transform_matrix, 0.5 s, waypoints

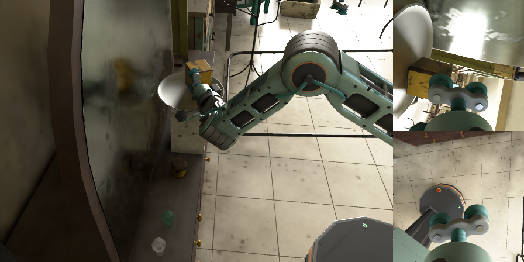R 526 -7 470, -2 16 -99, 80 -59 -11, 40. L 696 401 313, 95 -31 -3, 2 -1 100, 40. Camera 76 902 858, 56 -46 -69, -63 -77 0
right matrix: 0.596 0.803 -0.022 0.526 0.795 -0.586 0.158 -0.007 0.114 -0.112 -0.987 0.470; gripper: 0.040
left matrix: 0.315 0.022 0.949 0.696 0.949 -0.014 -0.315 0.401 0.006 1.000 -0.025 0.313; gripper: 0.040

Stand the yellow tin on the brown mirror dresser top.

left matrix: 0.307 0.023 0.952 0.712 0.952 -0.014 -0.306 0.350 0.006 1.000 -0.026 0.299; gripper: 0.000
